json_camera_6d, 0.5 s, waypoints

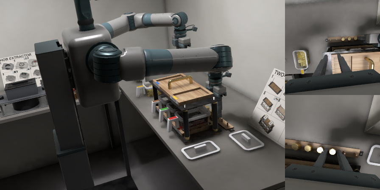R 389 96 1662, 12 91 39, 31 33 -89, 42. L 227 -166 1783, 12 91 39, 39 32 -86, 41. Base. Camera 820, -12 -91 -39
{"right": {"position": [0.389, 0.096, 1.662], "rotation": [0.941, -0.233, 0.246, 0.315, 0.334, -0.889], "gripper": 0.042}, "left": {"position": [0.227, -0.166, 1.783], "rotation": [0.912, -0.258, 0.319, 0.392, 0.322, -0.862], "gripper": 0.041}, "base": [0.000, 0.000, 0.000]}

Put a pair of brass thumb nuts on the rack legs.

{"right": {"position": [0.389, 0.096, 1.662], "rotation": [0.941, -0.234, 0.246, 0.314, 0.329, -0.890], "gripper": 0.000}, "left": {"position": [0.228, -0.165, 1.782], "rotation": [0.913, -0.257, 0.317, 0.390, 0.318, -0.864], "gripper": 0.041}, "base": [0.000, 0.000, 0.000]}
